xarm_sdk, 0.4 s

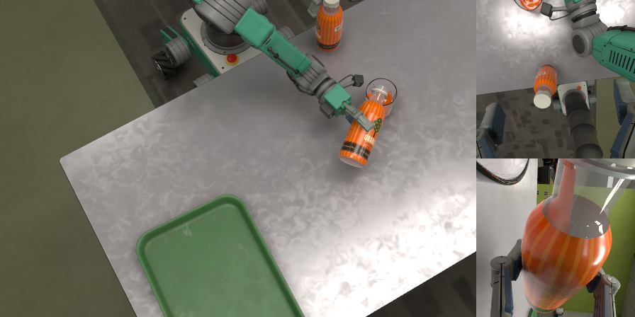R 716 -15 850, 99 13 -7, 9 -15 98, 64. L 471 54 1061, 0 0 -100, 0 -100 0, 116. Camera 1226 -614 2465, -36 17 -92, 55 83 -6
right.set_servo_cartesian([716.5, -15.4, 850.4, 94.1, -9.5, 96.6])
right.set_gripper_position(469)
left.set_servo_cartesian([471.4, 53.6, 1061.1, -180.0, 0.1, 0.0])
left.set_gripper_position(850)

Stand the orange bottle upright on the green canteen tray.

right.set_servo_cartesian([715.7, -14.4, 844.5, 96.1, -13.5, 96.2])
right.set_gripper_position(404)
left.set_servo_cartesian([471.1, 53.6, 1061.3, -180.0, 0.0, 0.0])
